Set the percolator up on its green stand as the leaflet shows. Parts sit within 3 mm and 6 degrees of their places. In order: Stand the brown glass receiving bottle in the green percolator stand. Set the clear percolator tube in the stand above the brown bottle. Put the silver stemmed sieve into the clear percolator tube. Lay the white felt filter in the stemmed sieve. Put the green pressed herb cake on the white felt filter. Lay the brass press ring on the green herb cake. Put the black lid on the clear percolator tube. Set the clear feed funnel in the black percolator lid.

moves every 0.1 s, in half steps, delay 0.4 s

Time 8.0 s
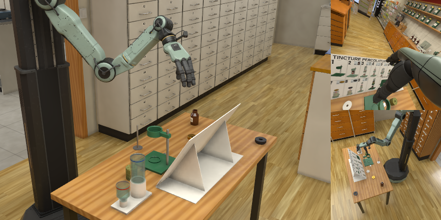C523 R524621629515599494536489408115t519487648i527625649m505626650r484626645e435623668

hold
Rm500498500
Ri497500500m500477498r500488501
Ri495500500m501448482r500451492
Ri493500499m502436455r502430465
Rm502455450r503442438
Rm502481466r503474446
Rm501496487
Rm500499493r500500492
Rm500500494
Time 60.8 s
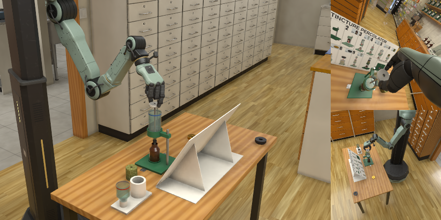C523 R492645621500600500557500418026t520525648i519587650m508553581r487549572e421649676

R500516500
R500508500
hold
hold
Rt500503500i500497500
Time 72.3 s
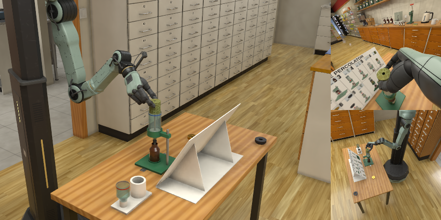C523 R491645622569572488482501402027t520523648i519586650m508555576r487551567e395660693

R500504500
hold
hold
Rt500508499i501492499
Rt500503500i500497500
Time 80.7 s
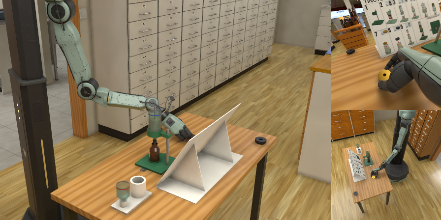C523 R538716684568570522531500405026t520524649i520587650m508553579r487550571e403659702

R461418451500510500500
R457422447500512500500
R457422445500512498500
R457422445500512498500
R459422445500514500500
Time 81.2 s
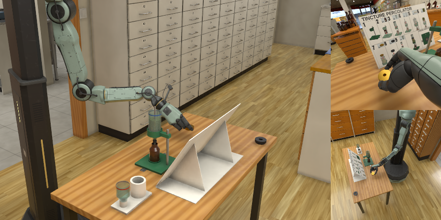C523 R534699678568570520527500404026t520524649i519586650m508553576r487551568e397660701

R459420445498514500500
R457422445498514500500
R455422445500514500500
R455422443500516500500
R455426441500516500500
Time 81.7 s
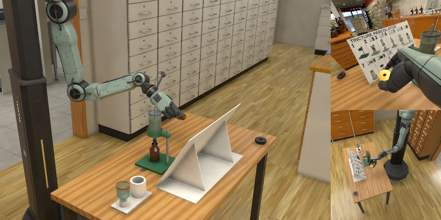C523 R523677663571570512517501401026t520524649i519586650m508553576r487551567e392661700

R453430439500516500500
R449436437500516500500
R445444433498518500500
R445456431498518500500
R453474439500516500500
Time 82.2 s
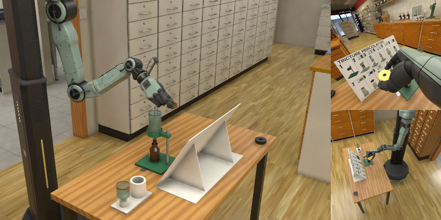C523 R509654646572570502502501400026t520524649i519586650m508553576r487551567e394661698

R461488451500512500500
R473500466498508500500
R484506480498506500500
R492510492
R498508500
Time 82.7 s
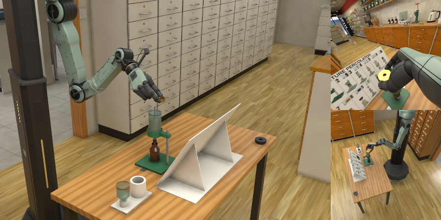C523 R495642628571570491487501401026t520524649i519586650m508553576r487551567e396660693

R500504500
Rt502516497i502485497m500501500
hold
hold
R500504500
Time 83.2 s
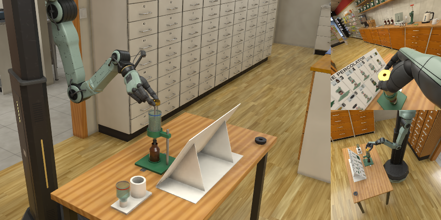C523 R491643622571570488483500402026t520524649i519586650m508553576r487551567e394660693

R500510498502500502500
R500514498
R500514498
R500518500
R500522502
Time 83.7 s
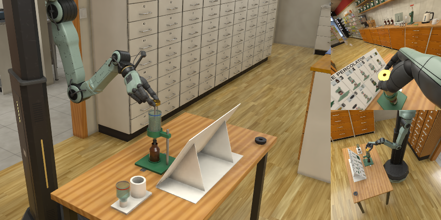C523 R491643622571569487482500402027t520524649i519587650m508554576r487551567e394661693

R498522502
R498520500
R498516500
R500512500
hold
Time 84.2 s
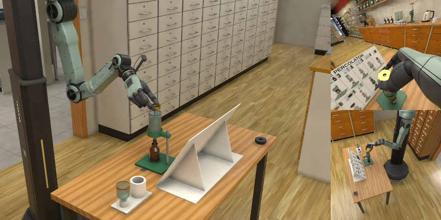C523 R491649622570570488482501402027t520524649i519587650m508554576r487551567e392661694

hold
hold
Rt502512498i502488498
Rt500504499i500496499
Rt500499500i500501500
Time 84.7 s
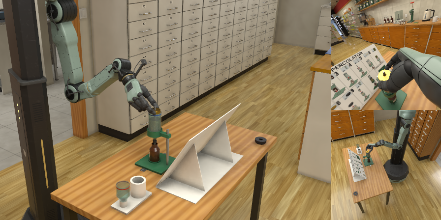C523 R491653622570570488482501402027t520524649i519587650m508554576r487551567e390661696

hold
Ri500501500
Rt500499500
Rt500497500i500503500
Rt500493500i500507500m500499504r500499504
Rt500491500i500510500m500498508r500499506
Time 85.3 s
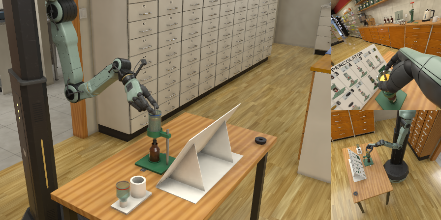C523 R491653622570570488482501402028t520523649i519587650m508554576r487551567e390661696

Rt500494500i500507500m500498509r500499507
Rm499500507r500499507
Rm499500505r500499506
Rm500500504r500499504
Rr500499502
hold
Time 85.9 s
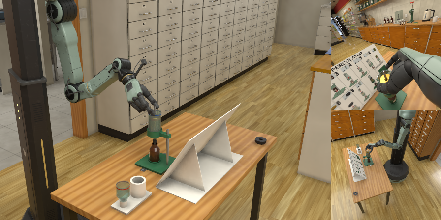C523 R491653622570570488482501402039t520516649i519596650m508553582r487550572e390661696

hold
R488494502
R476488508500502500500
R468484519500506500500
R465480533500510500500
R475484556500516500500
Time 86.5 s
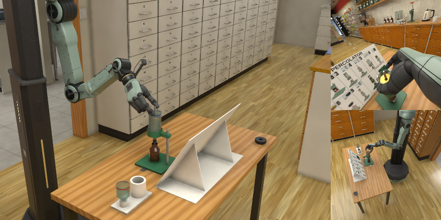C523 R491653622570570488482501402042t520514649i519598650m508552589r487548579e390661696

R487490574500522500500
R499492574500522500500
R505496566502520500500
R507500548502514502500
R505500532502508502500
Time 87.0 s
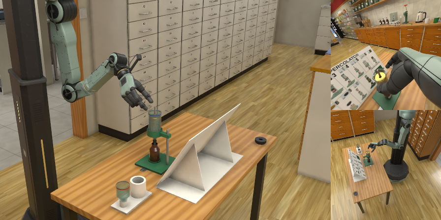C523 R484649627569570483476501403042t520514649i519598650m508552589r487548579e385662699

R504498520502506500500
R502498514
hold
R500500502500500500500
hold
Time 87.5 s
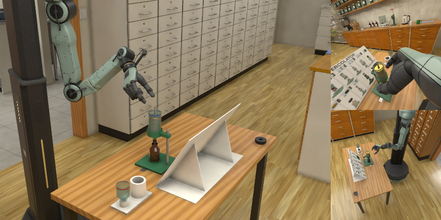C523 R483648644565570471459500409042t520514649i519598650m508552589r487548579e387662701

hold
B501500501
B507500501
B516500500
R504502502 B525500499
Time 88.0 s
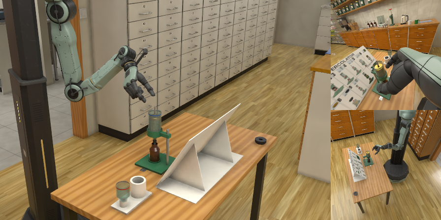C523 R483647646565570470457501410042t520514649i519598650m508552589r487548579e388662701

B534500499
B542500499
B548500498
B553500498
B557500499
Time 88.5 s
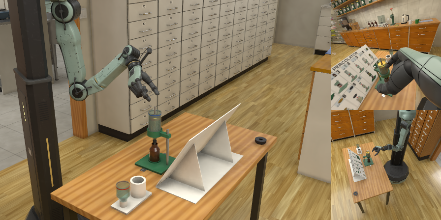C523 R490647651565570470457501410042t520514649i519598650m508552589r487548579e393662705

B558500499
B558500498
B557500498
B553500499
B548500499
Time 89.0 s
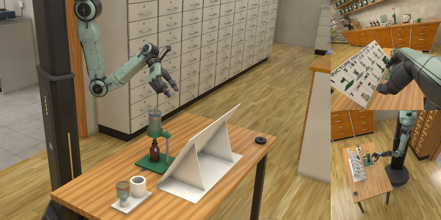C523 R511647664565570470457501410042t520514649i519598650m508552589r487548579e416662720

B542500499
B535500499
B526500500
B516500500
B507500500
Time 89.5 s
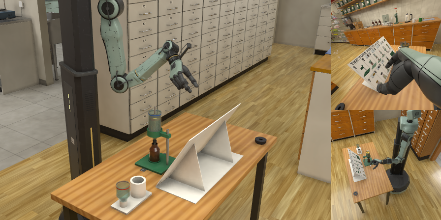C523 R537648681564570469456501410042t520514649i519598650m508552589r487548579e442662736

hold
hold
hold
hold
R512508498500498500500t499499500i500501500
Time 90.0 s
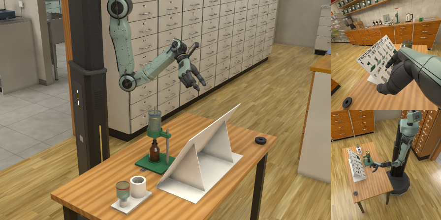C523 R547648687564570469456501410042t520514649i519598650m508552589r487548579e452662743

R522518494500494500500t499497500i500504500
R538534491500490500500
R556546487500486500500
R570556485500482500500
R576560483500480498500t500499500
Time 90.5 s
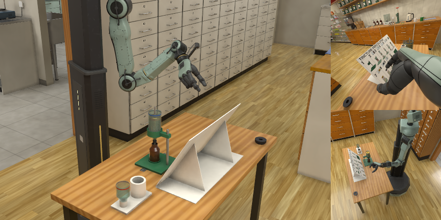C523 R549649687565570470458501409042t520514649i519598650m508552589r487548579e453662743

R578562481500480498500
R576564481498480498500
R578564483498480498500
R578564483500480500500
R580562481500480500500
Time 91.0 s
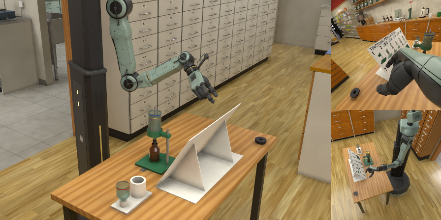C523 R566663683568570481472501404047t519511649i519602650m508552589r487548579e456661742

R580564481500480498500
R578564481500480498500
R576562481500480498500
R574560483498480498500
R570556483498482500500
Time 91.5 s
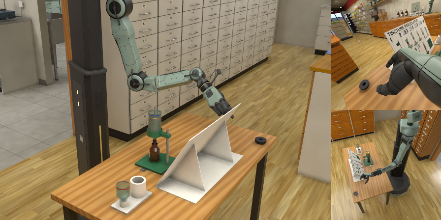C523 R589681679571570494491501400047t519511649i519602650m508552589r487548579e465659738

R562548485500484500500
R552540489500488498500
R536528493500492500500
R524518494500494500500
R514510496500496500500
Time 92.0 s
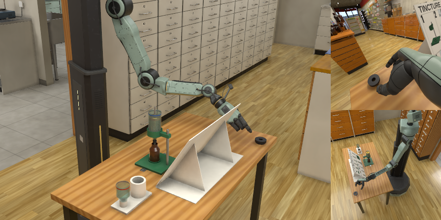C523 R610698675571570507509500400047t519511649i519602650m508552589r487548579e481654731

R508506498500498500500
R506502498
R502502500
hold
hold
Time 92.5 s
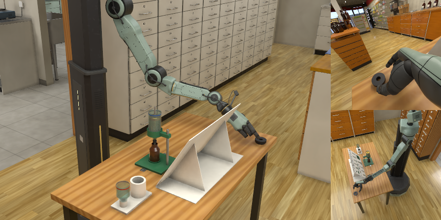C523 R618705673571570512516500401047t519511649i519602650m508552589r487548579e491648726

R508506502
R516514502
R526524502
R530532504
R528532504
R520530504
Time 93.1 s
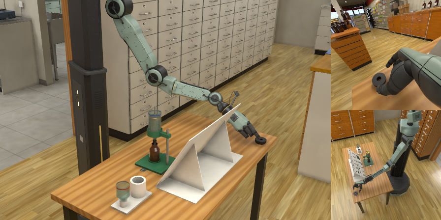C523 R619706673571569512516500401047t519511649i519602650m508552589r487548579e493647725

R510522504
R504512502
R502506500
hold
hold
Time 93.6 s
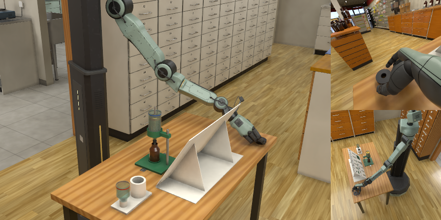C523 R626714674571569512516500401047t519511649i519602650m508552589r487548579e505638722

hold
Rt500502500i500498500
Rt500505500i500495500
Rt500505500i500495500
Rt500505500i500495500
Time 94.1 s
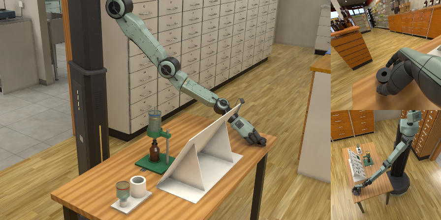C523 R627715674571569512516500401047t519511649i519602650m508552589r487548579e508635721

Rt500504500i500495500
Rt500504500i500495500
Rt500504500i500495500
Rt500504500i500495500
Rt500502500i500497500
Rt501506499i501494499m500500497r500500498
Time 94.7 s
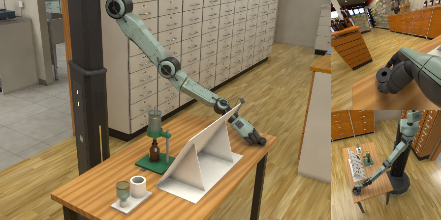C523 R627715674571569512516500401036t519518649i519594650m508552589r487548579e508635721

Rt501510499i501490499m500500496r500500496
hold
Rt500511499i501489499m500500496r500500496
Rt501511499m500500496r500500497
Rm500500496r500500497
Rm500500496r500501497
hold
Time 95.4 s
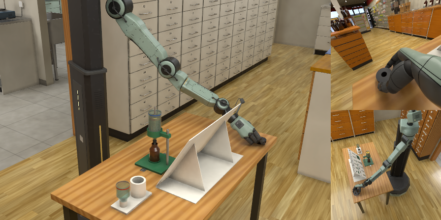C523 R627715674571569512516500401033t519519649i519591650m508552586r487548576e508635721

R500496500m500500496r500501497
R500486500
R498472500m500501497r500501498
R494458502500502500500
R490452504500504500500m500501499r500502499
